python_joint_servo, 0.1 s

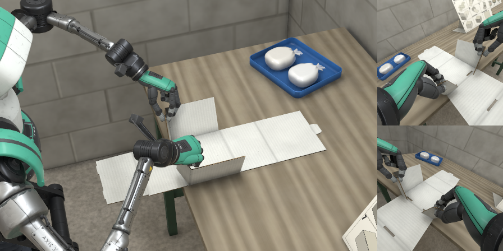R joints 45 53 -38 125 55 -64 46, 483 -91 107, 1 38 -93, 96 27 12, 1, tips 16 37 124, 24 52 126, 6 53 124, -11 43 56, -22 41 51. L joints 88 66 -87 124 64 -42 56, 487 94 104, 0 -38 -93, -95 30 -12, 1, tips 16 -35 124, 23 -52 125, 6 -50 124, -10 -42 56, -22 -42 51. Torso joints 230. Base. Camera 239 -1237 1253, 17 73 -66, 96 -27 -5
right.servo_j([0.777, 0.923, -0.663, 2.190, 0.952, -1.114, 0.798])
right.gripper.move(0.001)
right.move_thumb(0.016, 0.037, 0.124)
right.move_index(0.024, 0.052, 0.126)
right.move_middle(0.006, 0.053, 0.124)
right.move_ring(-0.011, 0.043, 0.056)
right.move_little(-0.022, 0.041, 0.051)
left.servo_j([1.545, 1.147, -1.518, 2.163, 1.111, -0.739, 0.976])
left.gripper.move(0.001)
left.move_thumb(0.016, -0.035, 0.124)
left.move_index(0.023, -0.052, 0.125)
left.move_middle(0.006, -0.050, 0.124)
left.move_ring(-0.010, -0.042, 0.056)
left.move_little(-0.022, -0.042, 0.051)
torso.move(0.230)
base.move(0.000, 0.000, 0.000)

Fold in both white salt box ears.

right.servo_j([0.777, 0.922, -0.664, 2.189, 0.951, -1.114, 0.798])
right.gripper.move(0.004)
right.move_thumb(0.017, 0.036, 0.124)
right.move_index(0.024, 0.055, 0.126)
right.move_middle(0.007, 0.055, 0.124)
right.move_ring(-0.011, 0.044, 0.055)
right.move_little(-0.021, 0.041, 0.051)
left.servo_j([1.544, 1.146, -1.519, 2.162, 1.109, -0.739, 0.977])
left.gripper.move(0.003)
left.move_thumb(0.016, -0.034, 0.124)
left.move_index(0.022, -0.053, 0.125)
left.move_middle(0.006, -0.052, 0.124)
left.move_ring(-0.010, -0.043, 0.056)
left.move_little(-0.021, -0.041, 0.052)
